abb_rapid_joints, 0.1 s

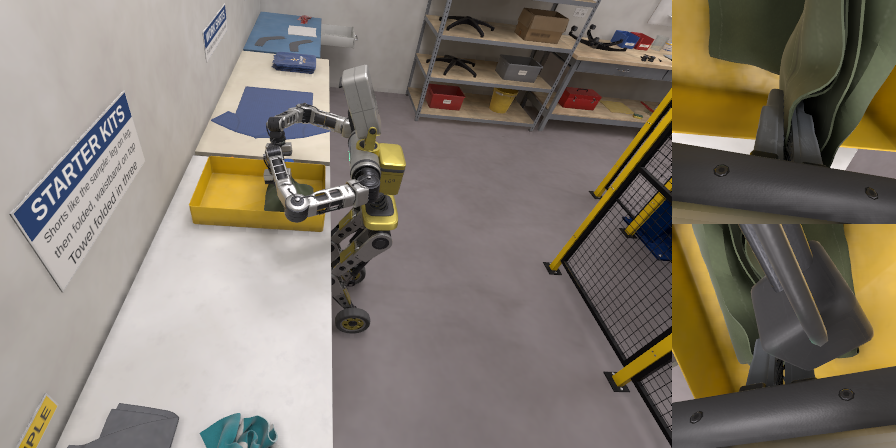R joints 91 25 -76 96 104 -95 -16, 408 -26 1004, -14 22 -97, 99 1 -14, 4. L joints 86 29 -78 101 96 -103 -17, 400 86 954, -14 -1 -99, -99 -1 14, 4. Torso joints 371. Base. Camera 288 1373 2010, -8 -72 -68, -99 2 11
T_ROB_R: MoveAbsJ [90.9,24.6,-75.8,95.6,103.7,-94.8,-16.1], vmax, fine, tool0;
T_ROB_R: g_MoveTo 3.8;
T_ROB_L: MoveAbsJ [85.8,28.8,-77.9,100.7,96.1,-102.7,-16.6], vmax, fine, tool0;
T_ROB_L: g_MoveTo 3.6;
Set_torso [370.6];
Set_base [0.0,0.0,0.0];

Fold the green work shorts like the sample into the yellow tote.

T_ROB_R: MoveAbsJ [89.0,23.0,-76.4,89.1,104.3,-95.6,-21.2], vmax, fine, tool0;
T_ROB_R: g_MoveTo 1.0;
T_ROB_L: MoveAbsJ [84.6,26.9,-79.0,95.1,96.0,-103.2,-19.7], vmax, fine, tool0;
T_ROB_L: g_MoveTo 4.8;
Set_base [-0.1,0.0,0.0];
